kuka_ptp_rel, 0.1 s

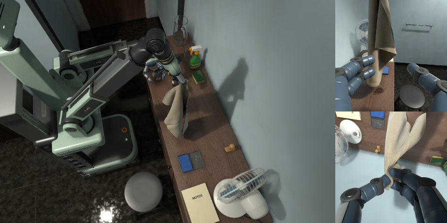R joints 11 136 246 -4 -113 -115, 595 -290 1379, 38 -14 -91, -17 96 -22, 0, tips 0 -8 143, 12 5 146, -12 3 146. L joints -1 97 51 83 -87 7, 527 -83 1146, 4 -99 -11, -100 -4 0, 54, tips 0 36 145, 12 -35 146, -12 -35 146. Torso joints 610. Camera 397 -777 2134, 12 43 -89, 96 -27 0

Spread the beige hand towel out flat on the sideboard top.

R: PTP_REL {A1 -0.07, A2 0.05, A3 -1.4, A4 -0.16, A5 0.32, A6 1.61}
L: PTP_REL {A1 -0.03, A2 -0.02, A3 1.9, A4 0.00, A5 0.03, A6 -0.02}
L: GRIP(54.7)
